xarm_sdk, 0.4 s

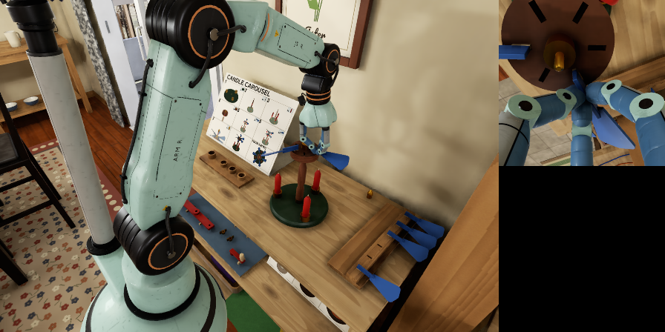R 468 -29 261, 6 -9 -99, 60 -79 11, 0, tips 0 -5 146, 9 6 146, -6 3 145. Base. Camera -120 -402 735, 52 59 -62, 74 -68 -2
arm.set_servo_cartesian([468.1, -28.9, 261.1, 173.9, 0.3, 36.9])
arm.set_gripper_position(0)
arm.move_thumb(0.0, -4.9, 146.1)
arm.move_index(9.3, 6.4, 146.3)
arm.move_middle(-5.8, 3.4, 145.3)
base.move(0.0, 0.0, 0.0)

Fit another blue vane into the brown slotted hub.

arm.set_servo_cartesian([467.4, -29.1, 259.7, 173.9, 0.3, 36.6])
arm.set_gripper_position(136)
arm.move_thumb(0.0, 16.7, 131.6)
arm.move_index(-17.3, -11.0, 124.8)
arm.move_middle(19.6, -11.1, 124.3)
